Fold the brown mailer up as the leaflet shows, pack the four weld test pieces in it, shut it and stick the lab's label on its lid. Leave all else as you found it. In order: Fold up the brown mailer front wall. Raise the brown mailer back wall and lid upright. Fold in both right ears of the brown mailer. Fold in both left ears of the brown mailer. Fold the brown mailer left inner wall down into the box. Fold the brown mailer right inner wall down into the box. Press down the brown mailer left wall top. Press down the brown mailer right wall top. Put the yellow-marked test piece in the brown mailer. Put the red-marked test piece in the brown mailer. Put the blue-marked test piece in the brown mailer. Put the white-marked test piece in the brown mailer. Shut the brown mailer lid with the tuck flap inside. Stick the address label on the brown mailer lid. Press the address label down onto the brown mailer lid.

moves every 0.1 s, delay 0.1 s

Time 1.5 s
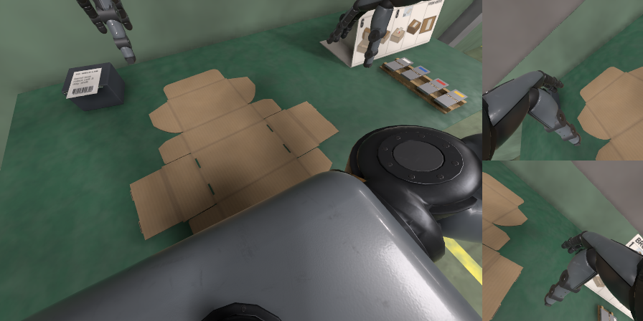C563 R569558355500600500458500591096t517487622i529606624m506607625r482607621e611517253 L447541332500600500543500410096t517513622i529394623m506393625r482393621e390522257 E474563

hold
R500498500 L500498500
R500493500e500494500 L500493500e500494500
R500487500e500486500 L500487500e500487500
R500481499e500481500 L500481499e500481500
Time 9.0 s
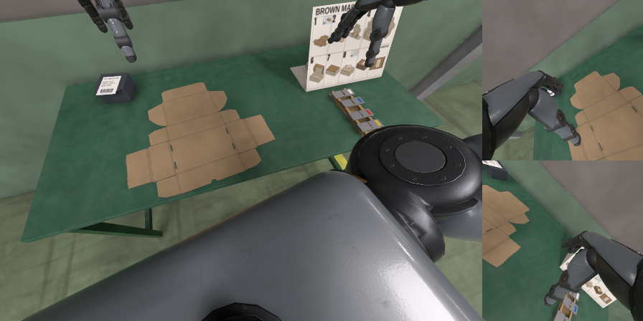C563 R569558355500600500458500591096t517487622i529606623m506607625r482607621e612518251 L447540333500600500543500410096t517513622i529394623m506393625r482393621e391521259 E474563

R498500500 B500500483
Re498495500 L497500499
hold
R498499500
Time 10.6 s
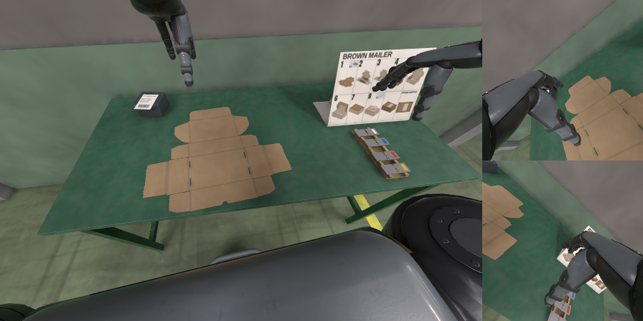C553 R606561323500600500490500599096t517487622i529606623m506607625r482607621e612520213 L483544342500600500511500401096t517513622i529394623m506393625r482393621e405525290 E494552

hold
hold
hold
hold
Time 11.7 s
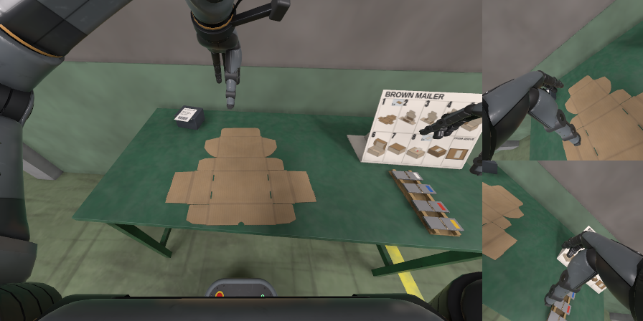C549 R615562311500600500501500600083t517487622i529606624m506569616r485577619e609522200 L495545342500600500500500400096t517513622i529394623m506393625r482393621e412526299 E500549

Rm500475460r502463448
hold
Rr500499490
Rm500499498r500500496
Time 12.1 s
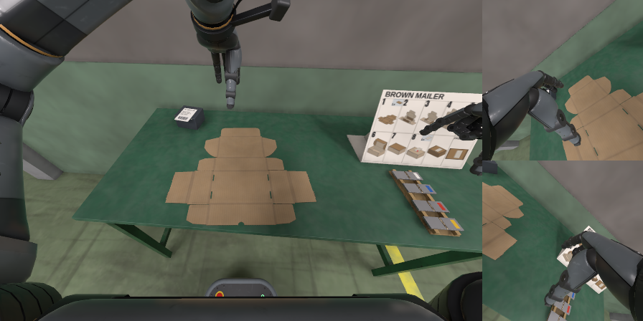C549 R615562311500600500501500600071t517487622i529605624m506544576r487540569e609522200 L495545342500600500500500400096t517513622i529394623m506393625r482393621e412526299 E500549

Rr500500498 Lt502499500i500499499
Lt527482503i501490496m500494499r500498500
Lt554453493i502481490m500481496r499489496
Lt558424474i504469478m500470490r498476488
Lt528410456i503472477m500464481r497473484
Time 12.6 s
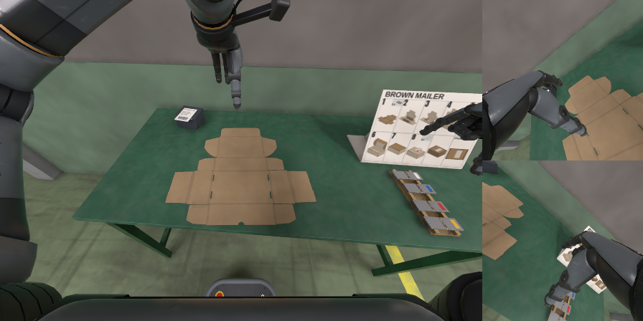C549 R615562311500600500501500600071t517487622i529605624m506544575r487540567e609522200 L495545342500600500500500400090t556487622i530381617m506381623r481387619e412526299 E500549

Lt494425458m500477485r497476482
Lt479456474m500487489
Lt486485492i500500501m500497497
Lt493501504i498518516m500514510r500503503
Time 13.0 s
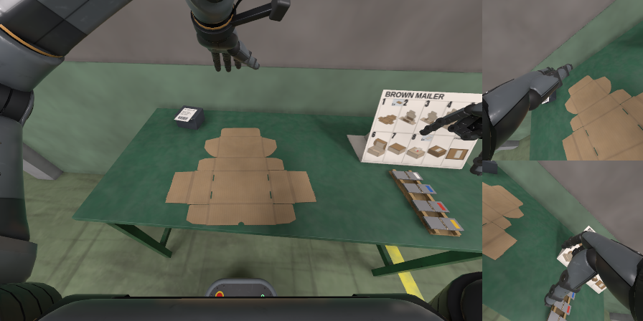C549 R615562311500600500501500600071t517487622i529605624m506544575r487540567e609522200 L495545342500600500500500400031t566402576i533358597m506352606r479359600e412526299 E500549

Lt493517511i495549530m500557519r503532518
Lt483531512i492579526m500595494r508581510
Lt471542505i492579510m500587462r508594471
Lt467541495i495552499m500550455r505567452
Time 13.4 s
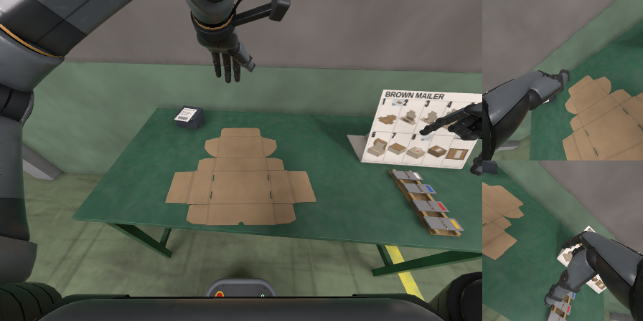C549 R615562311500600500501500600071t517487622i529605624m506544575r487540567e609522200 L495545342500600500500500400000t553420588i527416628m506428617r484414619e412526299 E500549

Lt476528492
Lt488514496
Lt491503495i500498501m500500495r500501494
R500499500 L500499500t491502496i500495502m500500496r500500496
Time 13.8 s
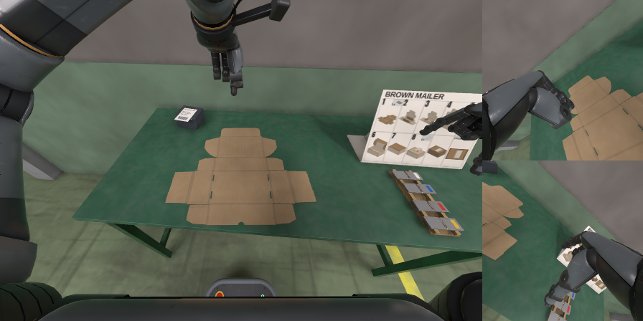C549 R615562311500600500501500600071t517487622i529605624m506544575r487540567e609522200 L495545342500600500500500400000t534453587i523462620m506457579r487460570e412526299 E500549

R500494500e500494500 L500494500t491502495e500494500
R500487500e500486500 L500487500t491502496e500487500
R500480500e500480500 L500480499t491502495i501492504e500480500
R500475499e500479500 L500475499t491502496i501493504e501477500
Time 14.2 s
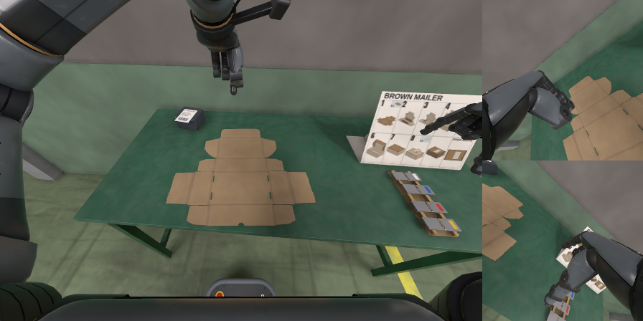C549 R615562311500600500501500600071t517487622i529605624m506544575r487540567e609520200 L495545342500600500500500400000t534453586i522466618m506456575r487460567e412525299 E500549

R499473499e500478500 L500473500t491502495i501493504e501477500
R500475500e500478500 L500475500t491502496i501492504e501478500
R500479500e500479500 L500479500t492501496e500479500
R500480500e500479500 L500480500t492501497e499479500
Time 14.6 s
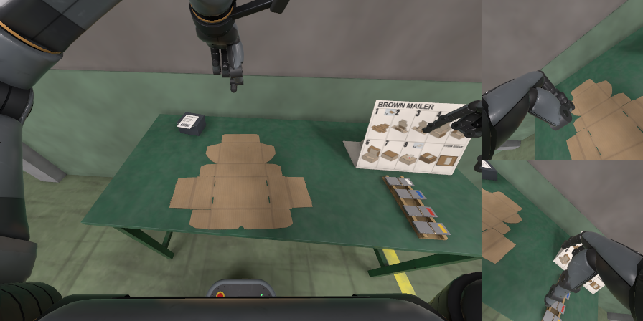C549 R615560311500600500501500600071t517487622i529605624m506544575r487540567e609520200 L495543342500600500500500400000t534455586i523464619m506456575r487460567e413524299 E500549

R500480500e500479500 L499481500t492501496e499479500
R500479500e500478500 L499479500t492501497e499479500
R499479500e500478500 L500479500t492501496e500479500
R499483500e500479500 L500483500t492501497e499480500
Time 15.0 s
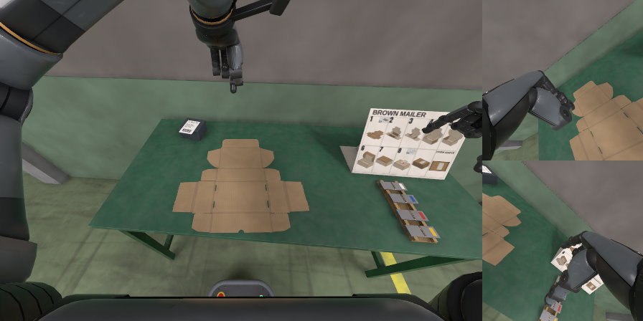C549 R615561311500600500501500600071t517487622i529605624m506544575r487540567e609520200 L495544342500600500500500400000t534455586i523464619m506456575r487460567e412525299 E500549

R500491500 L500491500t492501496
Lt492501497
Lt492501496
Lt492501497
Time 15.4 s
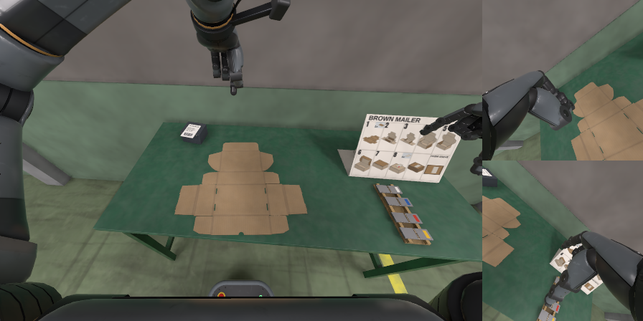C549 R615562311500600500501500600071t517487622i529605624m506544575r487540567e609522200 L495545343500600500500500400000t534455586i523464619m506456575r487460567e412526299 E500549

Lt492501496
L500499499t492501497
Lt492501496
L501501498499501499500t492501497
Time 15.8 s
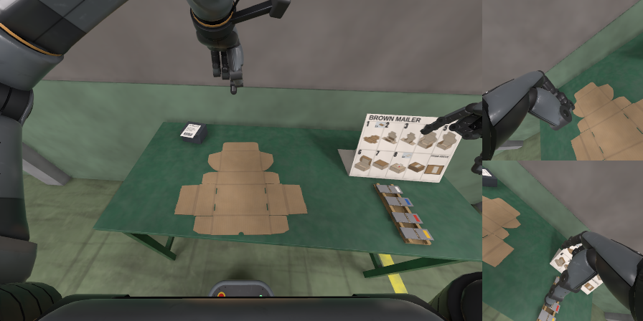C549 R615562311500600500501500600071t517487622i529605624m506544575r487540567e609522200 L495545342500600500500500400000t534455586i523464619m506456575r487460567e412526299 E500549

L504504497498502498500t492501496
L507507495496503496500t492501497e498502501
L510509493494504494500t492501496
L512511490493505492500e496507500
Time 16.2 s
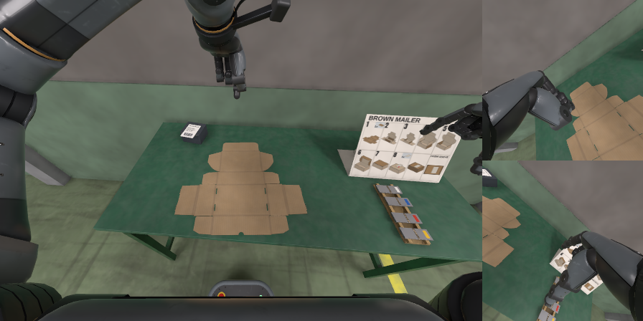C549 R615563311500600500501500600071t517487622i529605624m506544575r487540567e609522200 L498548340506600494495495400000t534455586i523464619m506456575r487460567e411528299 E500549

L515513487491507490500
L517512484489507488500e495511500
L520511481487507485500e494511500
L521509479485507483500e493514500
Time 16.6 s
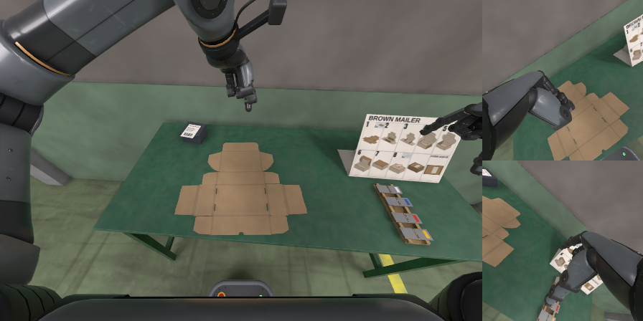C549 R615563311500600500501500600071t517487622i529605624m506544575r487540567e609522200 L506553333522595478483481403000t534455586i523464619m506456575r487460567e409533299 E500549

L522506476483507481500e493517499
L523501475482506478500e492519498
L523495476480504475500e491521498
Re500498500 L522488478477502473500e491522497
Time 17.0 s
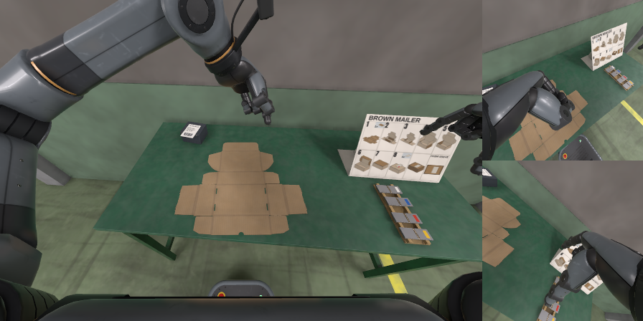C549 R615563311500600500501500600071t517487622i529605624m506544575r487540567e609522200 L517553321546575452466465413000t534455586i523464619m506456575r487460567e406541299 E500549

L520483481475500472500e491524496
L516477488472497471500e491526495
L511469497470494469500e490525493
Re500500500 L506465505470492469500e489524492
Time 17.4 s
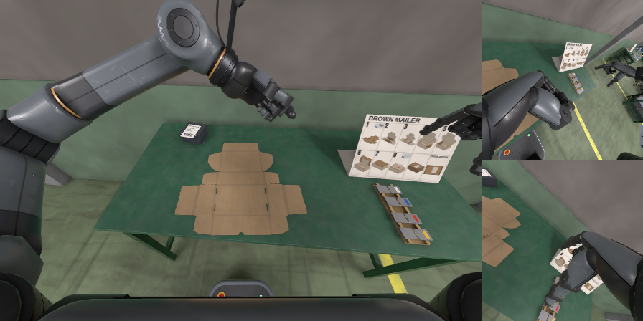C549 R615564311500600500501500600071t517487622i529605624m506544575r487540567e609522200 L525543315570526433450451429000t534455586i523464619m506456575r487460567e402552297 E500549

L501463509470491471500e490521491
L498462511471491473500e491518492
L495460515473491474500e492513492
L491467521472489476500e492514492
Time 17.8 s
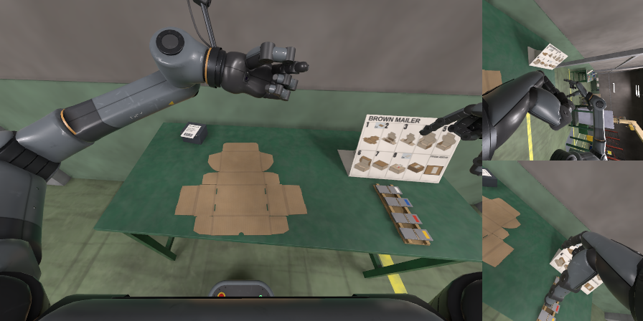C549 R615562311500600500501500600071t517487622i529605624m506544575r487540567e609522200 L525523320577469444438446444000t534455586i523464619m506456575r487460567e399557294 E500549

Re500499500 L488475529470487479500e492512491
L485489537467486483500e493512491
L484501542465485487500e493511491
L485518544463485491500e493512491
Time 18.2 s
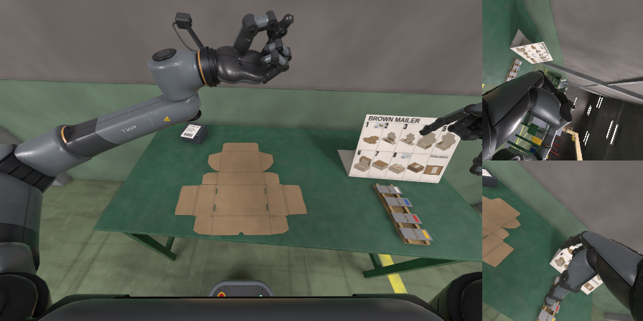C549 R615563311500600500501500600071t517487622i529605624m506544575r487540567e609522200 L519516337572432485433439458000t534455586i523464619m506456575r487460567e395562290 E500549

L486534541462485495500
L488550536460486499500
L491563528460487503500e493510490
L498568516463490508500e498512495
